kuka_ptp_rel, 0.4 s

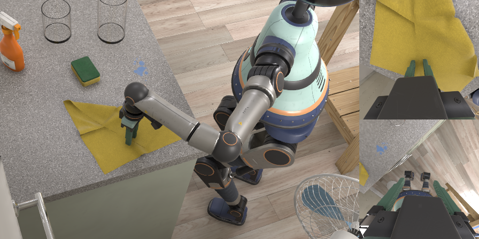R joints 148 4 -118 73 -30 93 -124, 383 -5 1155, 0 0 -100, 0 -100 0, 80. L joints -32 95 37 97 94 -95 5, 366 499 926, 0 1 -100, -8 -100 -1, 21. Torso joints 279. Camera 61 1343 2359, 11 -56 -82, -91 -38 14

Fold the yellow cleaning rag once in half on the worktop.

R: PTP_REL {A1 -0.12, A2 -0.12, A3 -0.02, A4 -0.25, A5 -0.02, A6 0.09, A7 -0.07}
L: PTP_REL {A1 -0.47, A2 0.23, A3 -0.49, A4 -0.09, A5 0.20, A6 0.82, A7 0.01}
